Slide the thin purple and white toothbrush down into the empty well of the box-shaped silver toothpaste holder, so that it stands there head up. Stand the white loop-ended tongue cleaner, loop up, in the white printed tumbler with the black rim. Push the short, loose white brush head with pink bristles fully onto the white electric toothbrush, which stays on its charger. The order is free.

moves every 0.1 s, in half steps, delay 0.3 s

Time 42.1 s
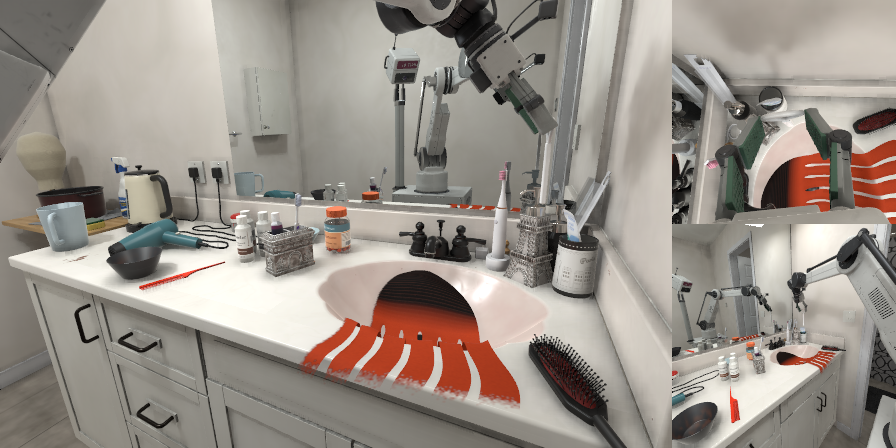C516 R595502397555581481468500405045e457457334

R568568504
R540576503
R520570503
R508556501
R502538500
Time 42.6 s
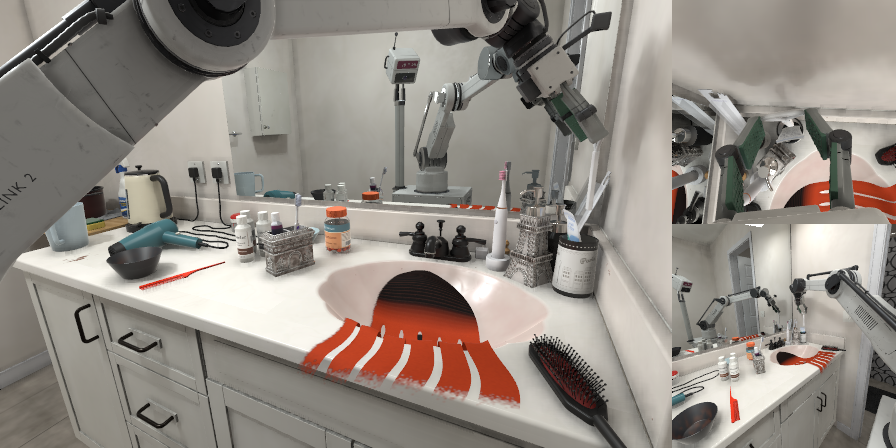C516 R613511398556581482469500405045e472473340

R500522500
hold
hold
hold
hold
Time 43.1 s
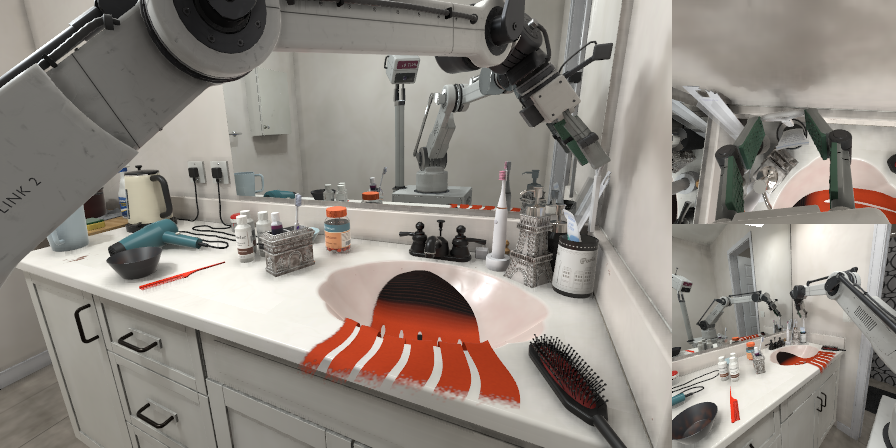C516 R614519398556581482469500405045e472474340

R498506500
R498516500
R500530500
R504540498
R508550497
R512554497
R510562497
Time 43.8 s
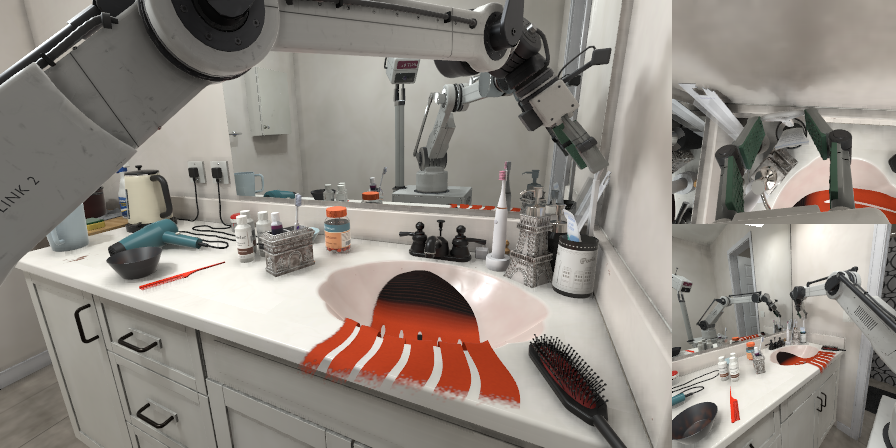C516 R614522398556581482469500405045e472473340

R506568498
R502572498
R500572500
R500566500
R500556500
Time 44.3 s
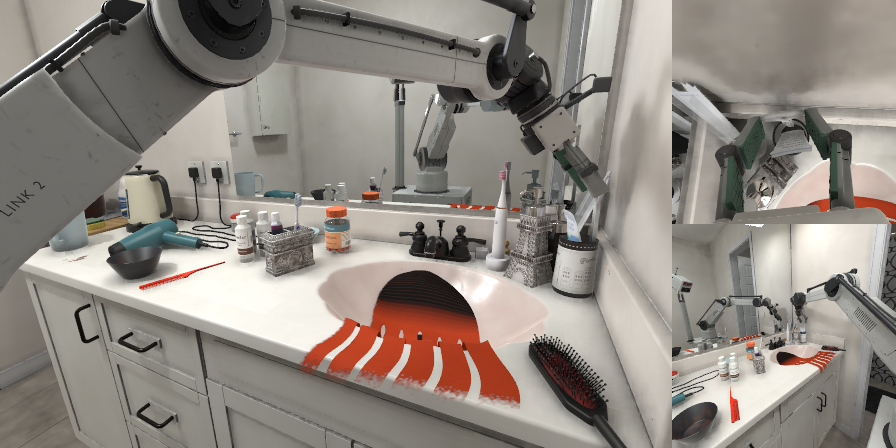C516 R616533398556581482469500405045e473475340

R500542500
R500528500
hold
hold
hold
